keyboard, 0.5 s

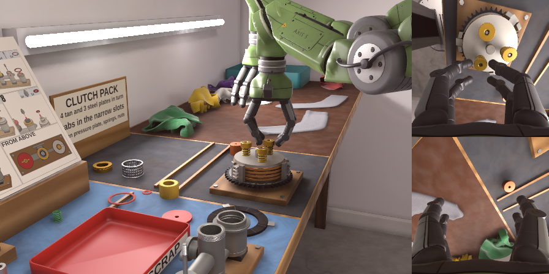R 145 250 1173, 0 100 0, -81 0 -59, 126, tips 18 -74 147, 18 74 146, -18 74 146, -18 -74 147. L 142 289 926, 0 100 -1, -97 0 26, 27, tips 19 22 147, 18 -22 146, -18 -22 147, -18 22 146. Base. Camera 391, 0 29 96, 100 1 0

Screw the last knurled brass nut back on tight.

L> a12 s3 q42 x21 thumb 0 -6 0 index 0 7 -1 middle 0 8 -1 ring 0 -8 -1
